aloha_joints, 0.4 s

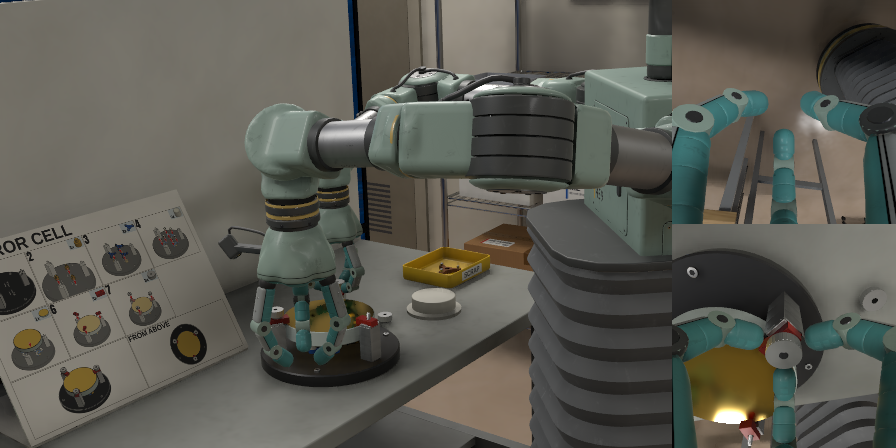R joints 93 50 -102 104 -120 95 22, 490 -275 90, 0 0 -100, -100 -6 0, 34, tips 0 -25 133, 21 13 133, -22 13 133. L joints 112 42 -112 91 -104 100 -75, 534 263 210, 0 0 -100, 0 -100 0, 29, tips 0 23 146, 20 -11 147, -19 -11 147. Torso joints 430. Base. Camera 491 1294 647, 0 -96 -27, -100 2 -6
[1.958, 0.733, -1.956, 1.596, -1.823, 1.741, -1.316, 0.21, 0.000, 0.023, 0.146, 0.020, -0.011, 0.147, -0.019, -0.011, 0.147, 1.615, 0.869, -1.787, 1.807, -2.088, 1.657, 0.377, 0.24, 0.000, -0.025, 0.133, 0.021, 0.013, 0.133, -0.022, 0.013, 0.133, 0.430, 0.000, 0.000, 0.000]

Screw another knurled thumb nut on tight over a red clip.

[1.959, 0.733, -1.956, 1.596, -1.823, 1.741, -1.316, 0.21, 0.000, 0.023, 0.146, 0.020, -0.011, 0.147, -0.020, -0.011, 0.147, 1.697, 0.852, -1.911, 1.805, -2.010, 1.566, -0.653, 0.24, 0.000, -0.025, 0.132, 0.022, 0.013, 0.132, -0.021, 0.012, 0.132, 0.430, 0.000, 0.000, 0.000]
